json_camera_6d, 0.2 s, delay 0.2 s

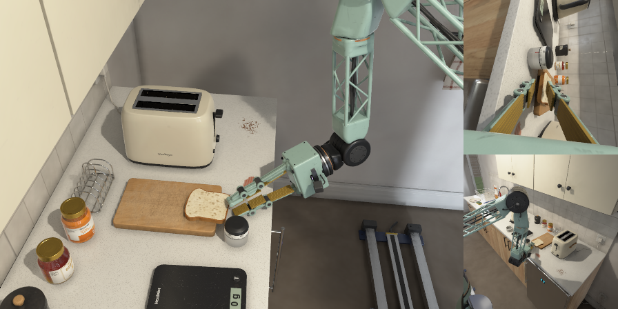R 20 134 1186, -89 46 -5, -35 -74 -57, 32. Camera 925, 2 -75 -66
{"arm": {"position": [0.020, 0.134, 1.186], "rotation": [0.301, 0.490, -0.818, -0.354, -0.739, -0.573], "gripper": 0.032}}

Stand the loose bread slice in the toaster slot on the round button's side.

{"arm": {"position": [-0.001, 0.131, 1.189], "rotation": [0.302, 0.489, -0.818, -0.354, -0.739, -0.573], "gripper": 0.032}}
